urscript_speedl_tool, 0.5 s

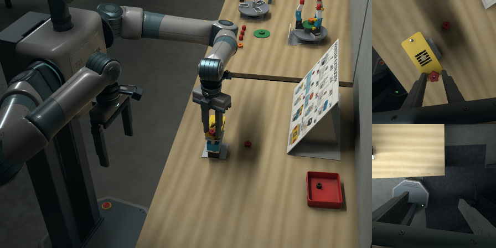R -240 970 1113, 0 100 0, -40 0 -92, 128. L 37 1192 1433, 0 100 0, 81 0 -58, 39. Base. Camera 1333, -3 63 78, 100 5 0

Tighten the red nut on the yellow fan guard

speedl(in_tool([0.000, 0.000, 0.000, 0.00, 0.00, 0.00]), a=5) # right
rq_move(0) # right
speedl(in_tool([-0.001, 0.001, 0.000, 0.00, 0.00, 0.29]), a=5) # left
rq_move(227) # left
set_base([0.000, 0.000, 0.000])
